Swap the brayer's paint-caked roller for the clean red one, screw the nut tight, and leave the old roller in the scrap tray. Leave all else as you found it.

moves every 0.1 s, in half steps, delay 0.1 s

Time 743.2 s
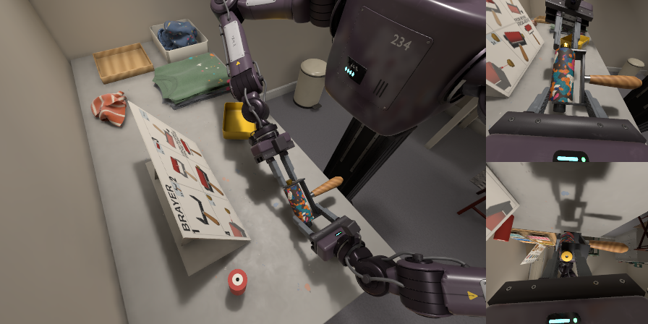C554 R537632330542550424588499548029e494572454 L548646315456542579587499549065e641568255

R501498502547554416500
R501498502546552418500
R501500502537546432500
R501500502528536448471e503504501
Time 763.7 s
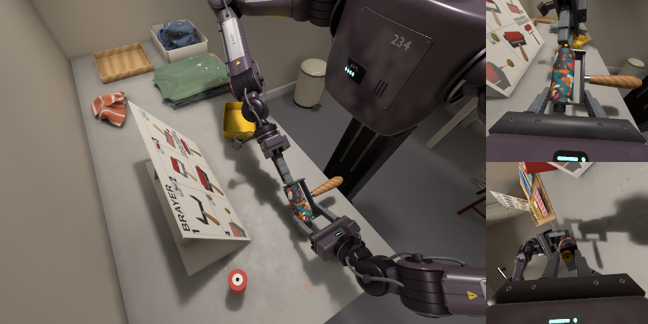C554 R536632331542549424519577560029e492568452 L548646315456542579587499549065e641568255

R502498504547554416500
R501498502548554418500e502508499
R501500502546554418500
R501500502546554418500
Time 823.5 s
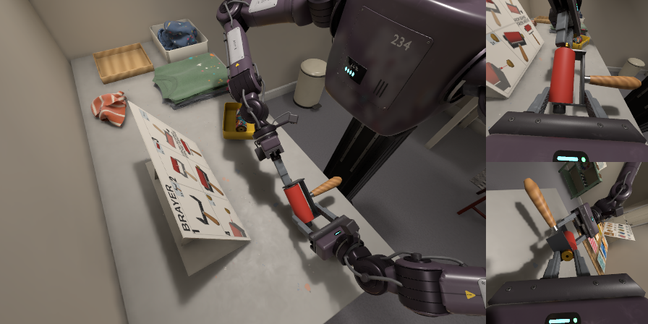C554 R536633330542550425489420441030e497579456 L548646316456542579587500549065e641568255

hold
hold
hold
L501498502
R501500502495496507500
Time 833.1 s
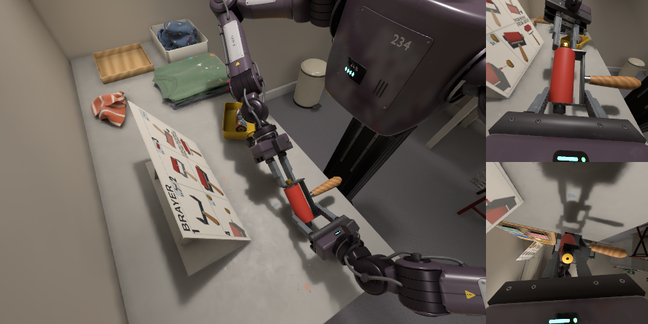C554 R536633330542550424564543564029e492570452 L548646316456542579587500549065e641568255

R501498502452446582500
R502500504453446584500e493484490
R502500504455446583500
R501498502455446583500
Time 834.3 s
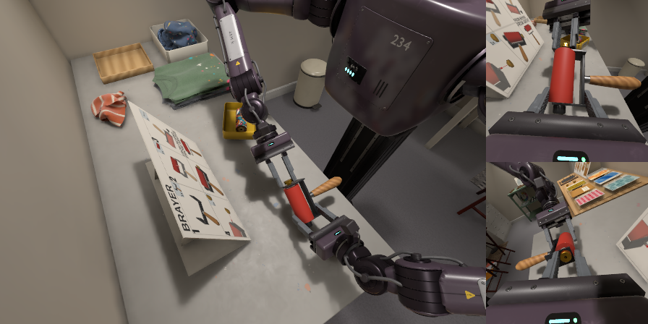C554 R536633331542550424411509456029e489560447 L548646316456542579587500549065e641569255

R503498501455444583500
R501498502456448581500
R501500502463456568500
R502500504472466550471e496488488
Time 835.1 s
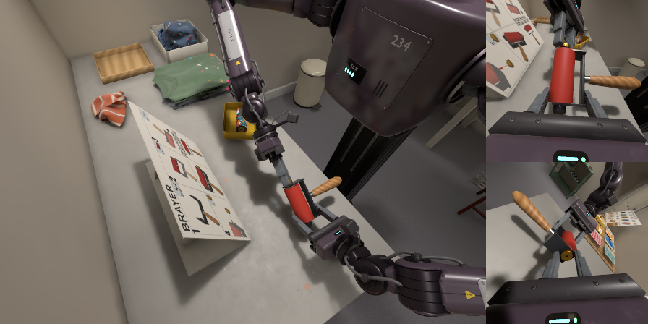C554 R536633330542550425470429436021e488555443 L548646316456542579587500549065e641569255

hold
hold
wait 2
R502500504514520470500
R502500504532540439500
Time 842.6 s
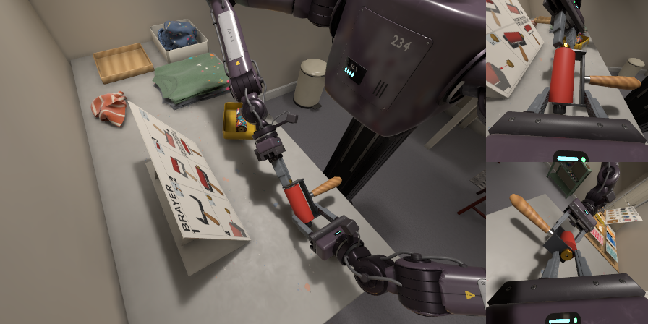C554 R536633330543549424468430436030e488556443 L548646316456542579587500549065e641569255

hold
hold
R501500502500500500500
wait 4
R504498503517520471500
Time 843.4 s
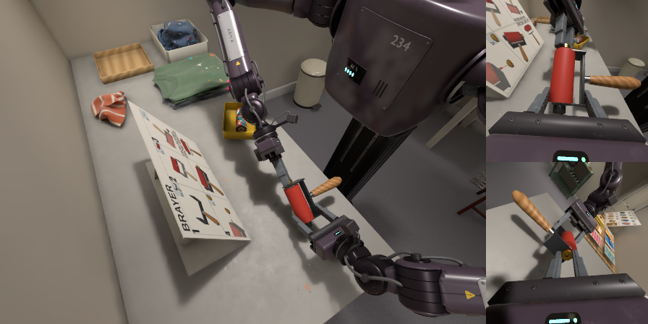C554 R536633330542550424469429436021e488556443 L548646316456542579587500549065e641569255

R504498503535540440500
R502498504541548426500
R501498502543552420500e504514507
R501498502545556417500
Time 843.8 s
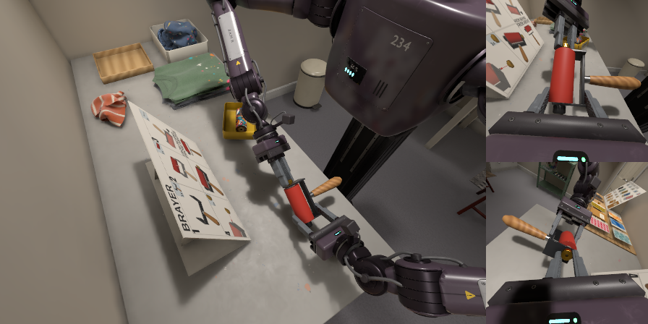C554 R536633331543550424427470439021e488559446 L548646316456542579587500549065e641568255

R500498500545556417500
R500498500546556418500
R498498501546556418500
R498498501546556418500e504512507
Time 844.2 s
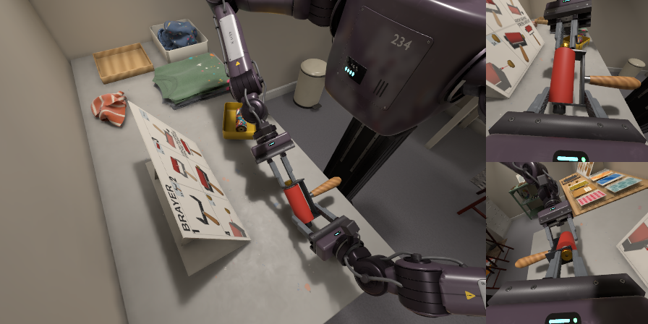C554 R536633330543550425412541476021e490563449 L547646316455542579587500549065e641568255

R498498501546556418500
R497498499546556418500
R496500502546558418500
R496500502546558418500e505512506
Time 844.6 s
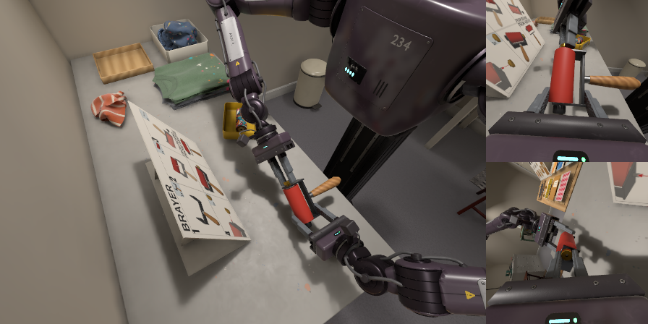C554 R537632330544549425447582523021e491565450 L547646316455542579587499550065e641568255

R496500502548556418500
R496500502549556419500
R496502502549556419500
R496502502548556418500e504510507
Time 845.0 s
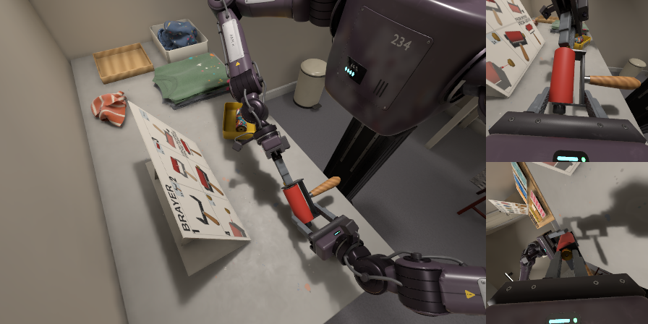C554 R537632330543549424528572563021e492570452 L547646316455543579587499550065e641568255

R497502504548556418500
R497502504546556418500
R497502504546556418500e504510504
R497502504548554418500
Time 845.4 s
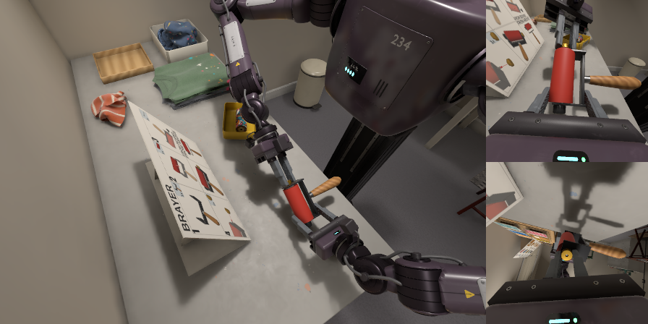C554 R537632330543549424579521558021e493572453 L548646316456543579587499549065e641569255

R497502504548554418500
R499502503548556418500
R499502503548556418500e504510504
R499502503546556418500
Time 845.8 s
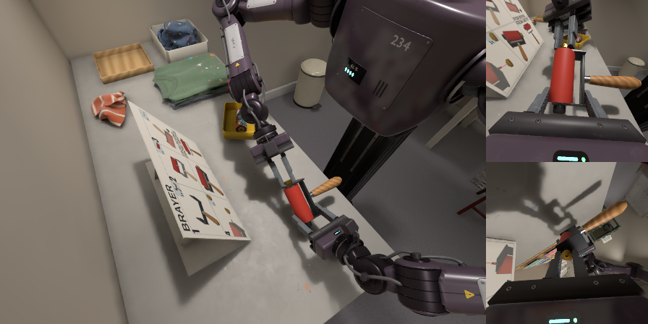C554 R536632330543549424586451517021e495574454 L548646316456543579587500548065e641569255

R499500503548556418500
R500500504548554418500
R502502504545552421500e503506501
R502502504538544434500
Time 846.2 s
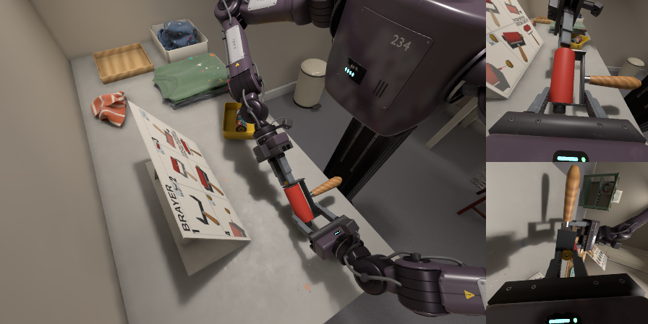C554 R536632330543549424527413459021e496577455 L548646316456542579588500548065e641569255

R501500502530534449514
R501500502519520470508
R504498503506508490500
hold
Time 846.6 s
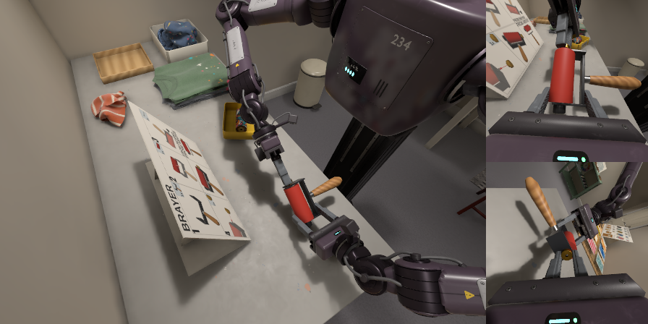C554 R536633330543549424490419442021e497578456 L548646316456542579587500548065e641569255

R501498502
hold
hold
hold
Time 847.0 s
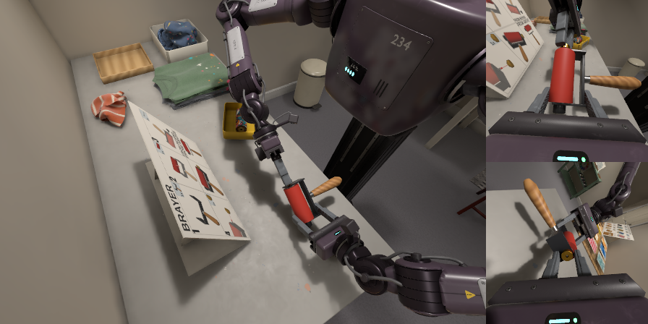C554 R536633330542550424489420441029e497578456 L548646316456542579587500549065e641568255

hold
hold
R501500502484480530500
R501500502466460562500
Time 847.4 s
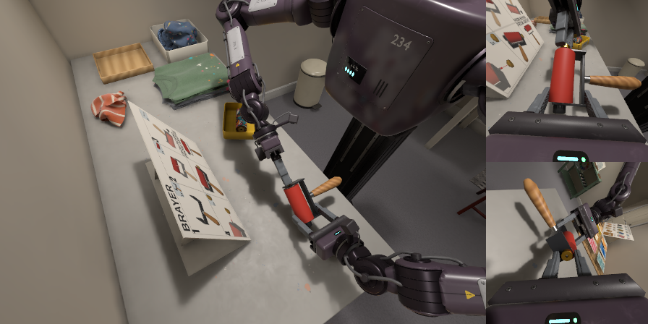C554 R536633330542550424492418443029e497578456 L548646316456542579587500549065e641568255

R501498502457450575500e492488493
R501498502456446581500
R501498502454446582500
R502500504454446582500e493486495
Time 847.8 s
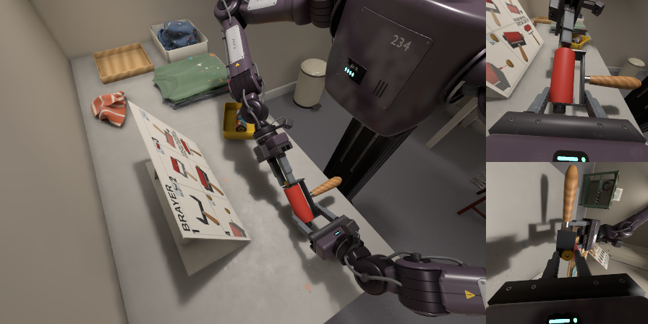C554 R536633330542550424557421480029e495576455 L548646316456542579587500549065e641569255

R502500504453446584500
R503498501453446584500
R501498502455446583500
R501498502455446583500e492484493
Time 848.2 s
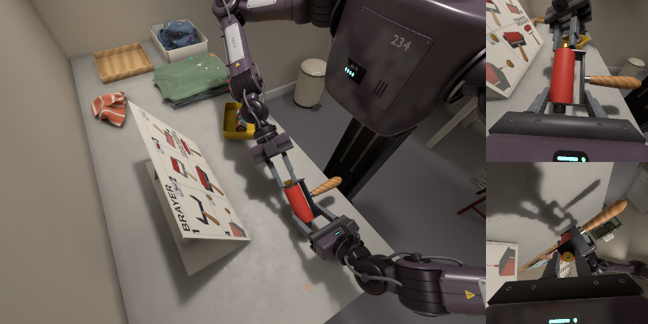C554 R536633330542550424590464527029e494574454 L548646316456542579587500549065e641569255

R501500502453444584500
R501500502453444584500
R501500502454446582500e494488492
R502498504454446582500
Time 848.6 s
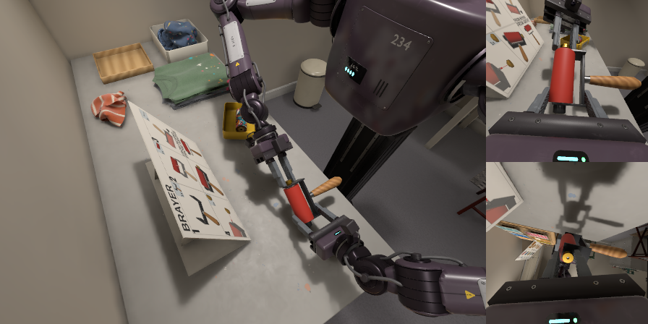C554 R536633330542550424570535562029e493571453 L548646316456542579587500549065e641568255

R501498502453446584500
R501498502453446584500e493486490
R501498502453444584500
R501498502455444583500
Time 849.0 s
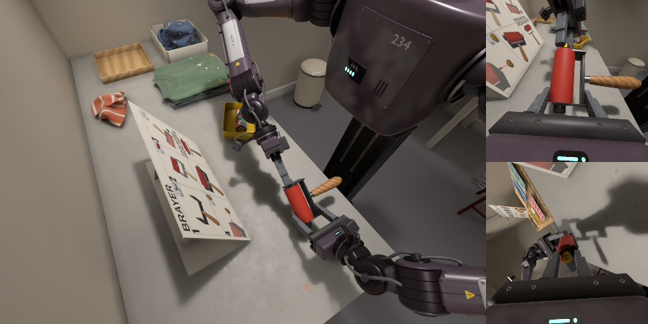C554 R536633330542550424494585553029e491567451 L548646316456542579587500549065e641569255

R501500502454446582500e493484490
R502500504452446582500
R502498504452446582500
R503498501453444584500e494486488
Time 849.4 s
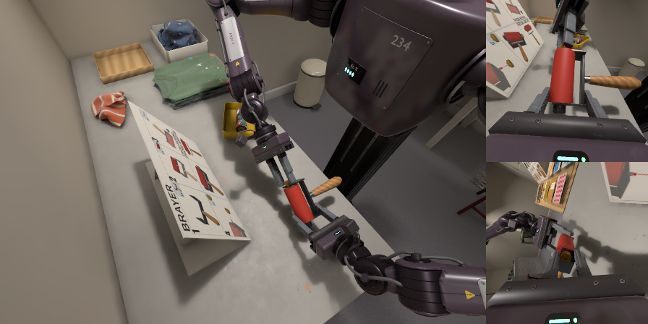C554 R536633330542550424429570507029e490564449 L548646316456542579587500549065e641569255

R503498501455444583500
R501498502454446582500e493480486
R501500502452446582500
R501498502453446584500
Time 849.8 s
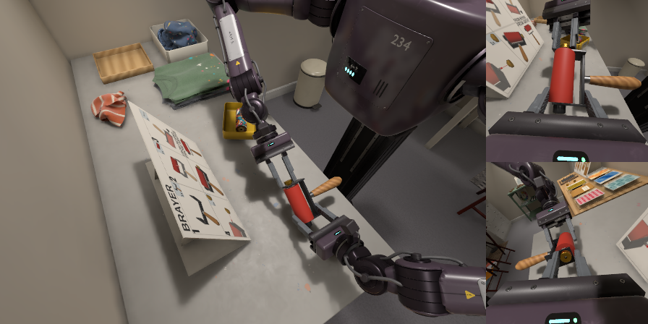C554 R536633330542550424411509456029e489560447 L548646316456542579587500549065e641569255

R502498504455446583500
R502500504456446581500e495482485
R501500502462454566500
R501498502470466551471
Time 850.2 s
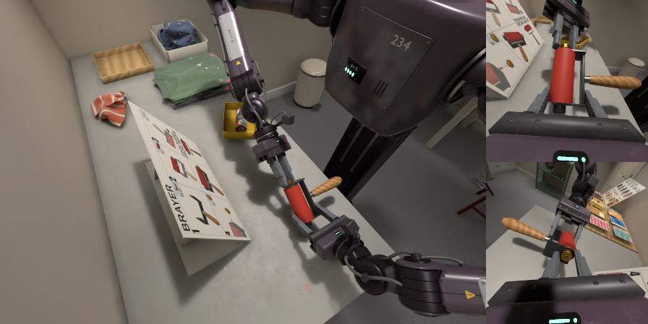C554 R536633330542550424449444435029e488557444 L548646316456542579587500549065e641568255

R501498502484482530500
R501500502495494512500
hold
hold
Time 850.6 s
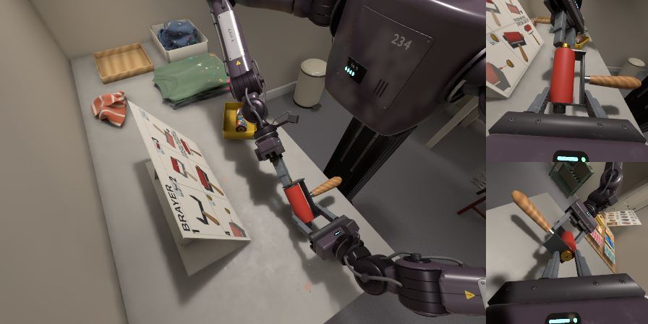C554 R536633330542550424469429436028e488556444 L548646316456542579587500549065e641568255

hold
hold
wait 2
R502498504515518472500
R502498504531538442500e502508508
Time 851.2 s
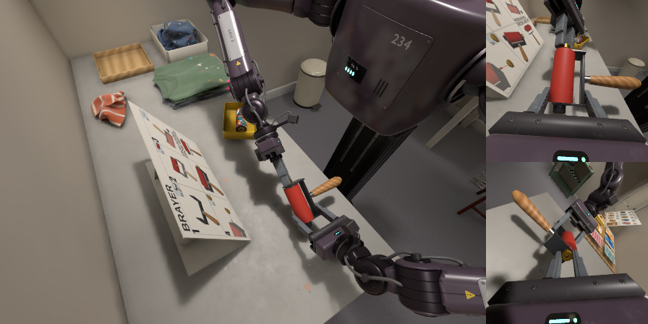C554 R536633330542550424466431436021e488556444 L548646316456542579587500549065e641568255

R501498502539548426500
R501496502542550423500
R499498503543552422500
R499498503543554422500e505514509
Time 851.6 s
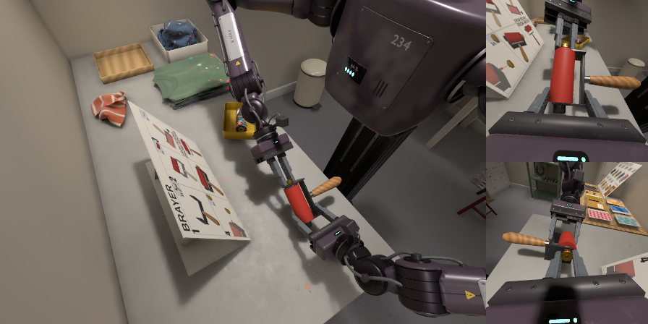C554 R536633330543550425419485444021e488559446 L548646316456542579587500549065e641568255

R498498501543554420500
R498498501543554422500
R498498501545554421500
R498498501545554421500e504510507
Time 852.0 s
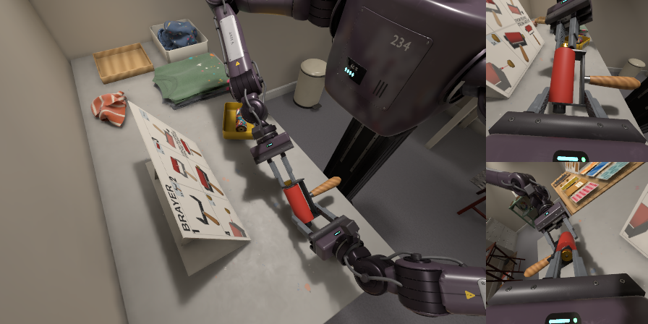C554 R537633330543550425415551485021e490563448 L547646316455542579587500549065e641569255

R498500501545554421500
R496500502545554421500
R496500502546554423500
R496500502546554423500e504510507
